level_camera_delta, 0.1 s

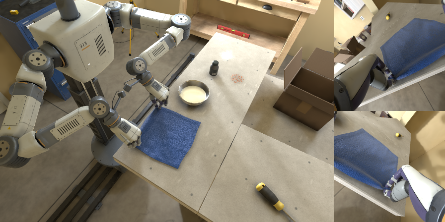R -135 767 403, 7 100 -3, 87 -7 -48, 1, tips 15 29 124, 18 45 124, 6 44 68, -10 40 60, -21 39 54. L -36 767 584, 6 100 -4, -87 7 48, 1, tips 15 -27 125, 18 -43 123, 6 -43 67, -10 -40 60, -21 -40 54. Base. Camera 1853, -1 81 59, 100 1 0

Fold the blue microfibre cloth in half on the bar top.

R502503499500500500499t502519495i503485493m500500498r500501497l500501498 L502504500500500500499t502477494i503512494m500500497r500499499l500499498 B500500500
